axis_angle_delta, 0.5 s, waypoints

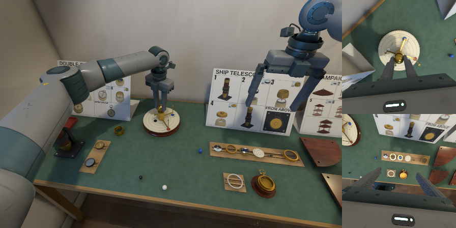R 590 -237 305, 0 0 -100, 0 -100 0, 128. L 740 173 113, -1 0 -100, -41 -91 0, 32. Base. Head 10 42. Camera 139 14 628, 73 13 -67, 17 -99 0

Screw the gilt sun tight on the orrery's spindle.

right position: 0.0 0.0 0.0
left position: 0.1 -0.1 0.1; rotation: -0.01 0.00 -1.00 73.8; gripper: 0.1
base: 0.0 0.0 0.0
head: -0.1 0.0
